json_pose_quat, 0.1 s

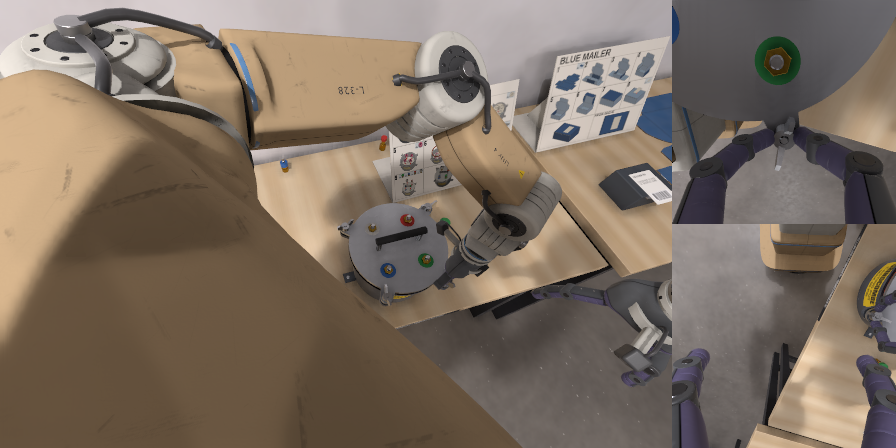R 399 -94 342, 0 0 -100, 0 100 0, 126, tips 0 -74 146, 0 74 147. L 388 92 167, 0 0 -100, 100 0 0, 14, tips 0 16 146, 0 -15 146. Base. Head 55 60. Camera 56 55 798, 28 41 -87, 82 -57 0
{"right": {"position": [0.399, -0.094, 0.342], "rotation": [0.001, 0.000, -1.000, 0.001], "gripper": 0.126, "thumb": [0.000, -0.074, 0.146], "index": [0.000, 0.074, 0.147]}, "left": {"position": [0.388, 0.092, 0.167], "rotation": [0.001, -0.707, -0.707, -0.001], "gripper": 0.014, "thumb": [0.000, 0.016, 0.146], "index": [0.000, -0.015, 0.146]}, "base": [0.000, 0.000, 0.000], "head": [0.959, 1.046]}

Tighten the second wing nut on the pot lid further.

{"right": {"position": [0.399, -0.094, 0.343]}, "left": {"position": [0.388, 0.091, 0.167], "rotation": [0.001, -0.833, -0.553, -0.001], "gripper": 0.000, "thumb": [0.000, 0.008, 0.143], "index": [0.000, -0.008, 0.143]}}
